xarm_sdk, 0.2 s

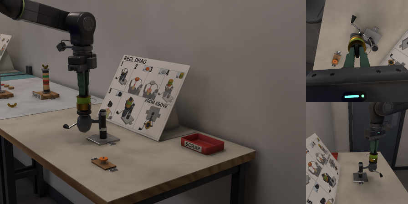R 620 227 193, 0 0 -100, 67 75 0, 12. Camera 364 -1087 469, 35 91 -23, 93 -36 1
arm.set_servo_cartesian([620.0, 227.3, 193.4, 180.0, 0.3, 138.3])
arm.set_gripper_position(90)

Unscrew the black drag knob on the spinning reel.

arm.set_servo_cartesian([619.1, 228.6, 195.0, 179.9, 0.0, 162.8])
arm.set_gripper_position(0)
